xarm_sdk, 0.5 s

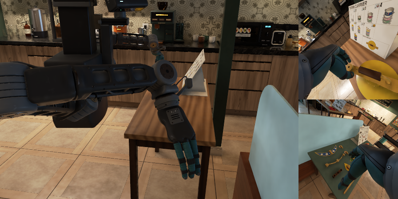R 362 -445 1054, 13 5 -99, 26 -96 -1, 96, tips 15 -12 123, 21 106 124, 4 106 125, -13 107 122. L 351 749 980, -1 -1 -100, -40 -92 1, 33, tips 15 -23 125, 24 -71 125, 7 -71 125, -10 -40 66. Base. Camera 262 -990 1438, 1 93 -38, 100 -1 0
right.set_servo_cartesian([361.8, -445.4, 1053.6, -179.3, -8.2, 15.1])
right.set_gripper_position(850)
right.move_thumb(15.0, -11.9, 123.1)
right.move_index(21.1, 105.6, 124.2)
right.move_middle(4.0, 106.2, 125.3)
right.move_ring(-12.5, 106.7, 121.6)
left.set_servo_cartesian([351.2, 748.9, 980.1, 179.5, 0.2, -23.5])
left.set_gripper_position(294)
left.move_thumb(15.0, -22.6, 124.6)
left.move_index(23.7, -70.9, 125.2)
left.move_middle(6.6, -70.7, 125.4)
left.move_ring(-10.0, -40.3, 65.9)
base.move(0.0, 0.0, 0.0)

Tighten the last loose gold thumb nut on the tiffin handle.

right.set_servo_cartesian([362.2, -445.3, 1053.6, -179.2, -8.2, 15.1])
left.set_servo_cartesian([352.6, 750.5, 980.5, 179.9, 0.0, -5.3])
left.set_gripper_position(293)
left.move_thumb(14.8, -22.7, 124.6)
left.move_index(23.7, -71.0, 125.2)
left.move_middle(6.6, -71.0, 124.7)
left.move_ring(-10.1, -40.6, 65.6)
base.move(0.0, 0.1, 0.0)
